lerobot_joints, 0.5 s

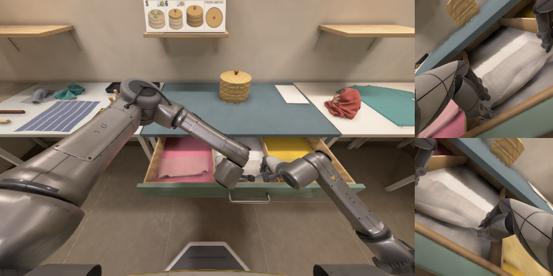R joints 2 45 -9 130 -153 81 -146, 471 -270 709, 4 0 -100, 100 -1 4, 0, tips 18 46 135, 22 61 137, 5 58 135, -11 52 131. L joints 90 15 -100 106 -135 83 -58, 473 -82 711, 4 0 -100, -100 0 -4, 20, tips 11 -4 134, 20 -36 127, 6 -45 130, -11 -51 132. Torso joints 604. Base. Head 0 46. Camera 135 -2 1304, 69 0 -72, 0 -100 0
{"right_j1.pos": 2.5, "right_j2.pos": 44.8, "right_j3.pos": -8.9, "right_j4.pos": 130.1, "right_j5.pos": -152.5, "right_j6.pos": 81.3, "right_j7.pos": -146.1, "right_grip.pos": 0, "right_thumb_x.pos": 17.7, "right_thumb_y.pos": 45.7, "right_thumb_z.pos": 134.7, "right_index_x.pos": 22.2, "right_index_y.pos": 60.7, "right_index_z.pos": 136.8, "right_middle_x.pos": 5.5, "right_middle_y.pos": 58.2, "right_middle_z.pos": 135.0, "right_ring_x.pos": -11.3, "right_ring_y.pos": 52.3, "right_ring_z.pos": 131.4, "left_j1.pos": 90.2, "left_j2.pos": 14.6, "left_j3.pos": -99.9, "left_j4.pos": 106.2, "left_j5.pos": -135.5, "left_j6.pos": 82.5, "left_j7.pos": -58.1, "left_grip.pos": 19, "left_thumb_x.pos": 10.9, "left_thumb_y.pos": -3.9, "left_thumb_z.pos": 134.2, "left_index_x.pos": 20.0, "left_index_y.pos": -35.8, "left_index_z.pos": 127.2, "left_middle_x.pos": 5.8, "left_middle_y.pos": -44.7, "left_middle_z.pos": 130.4, "left_ring_x.pos": -11.3, "left_ring_y.pos": -51.4, "left_ring_z.pos": 131.6, "t1.pos": 604.2, "forward.pos": 0.0, "left.pos": 0.0, "turn_left.pos": 0.0, "pan.pos": 0.0, "tilt.pos": 45.9}

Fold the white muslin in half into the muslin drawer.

{"right_j1.pos": 2.5, "right_j2.pos": 44.8, "right_j3.pos": -8.9, "right_j4.pos": 130.0, "right_j5.pos": -152.5, "right_j6.pos": 81.2, "right_j7.pos": -146.1, "right_grip.pos": 14, "right_thumb_x.pos": 12.5, "right_thumb_y.pos": 12.5, "right_thumb_z.pos": 135.8, "right_index_x.pos": 21.1, "right_index_y.pos": 38.0, "right_index_z.pos": 127.0, "right_middle_x.pos": 5.5, "right_middle_y.pos": 50.4, "right_middle_z.pos": 131.0, "right_ring_x.pos": -11.3, "right_ring_y.pos": 52.5, "right_ring_z.pos": 131.2, "left_j1.pos": 90.2, "left_j2.pos": 14.6, "left_j3.pos": -99.9, "left_j4.pos": 106.2, "left_j5.pos": -135.5, "left_j6.pos": 82.5, "left_j7.pos": -58.1, "left_grip.pos": 19, "left_thumb_x.pos": 10.4, "left_thumb_y.pos": -3.3, "left_thumb_z.pos": 134.3, "left_index_x.pos": 20.0, "left_index_y.pos": -35.6, "left_index_z.pos": 127.1, "left_middle_x.pos": 5.6, "left_middle_y.pos": -44.8, "left_middle_z.pos": 130.3, "left_ring_x.pos": -11.3, "left_ring_y.pos": -52.0, "left_ring_z.pos": 131.5, "t1.pos": 604.1, "forward.pos": 0.0, "left.pos": 0.2, "turn_left.pos": 0.0, "pan.pos": 0.0, "tilt.pos": 45.8}
